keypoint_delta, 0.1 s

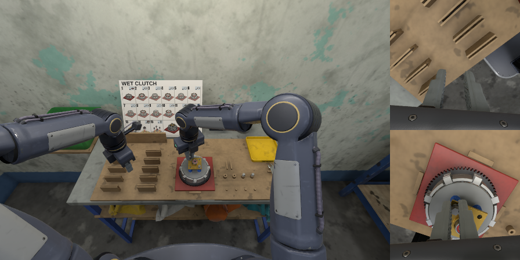R -22 610 436, 0 100 0, 88 0 48, 9. L -251 559 355, 0 100 0, 71 0 -70, 24. Base. Camera 723, 0 72 70, 100 0 0

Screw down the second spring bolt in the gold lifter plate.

R503500501506499515495499487 L500500500500500500500500500 B500500500
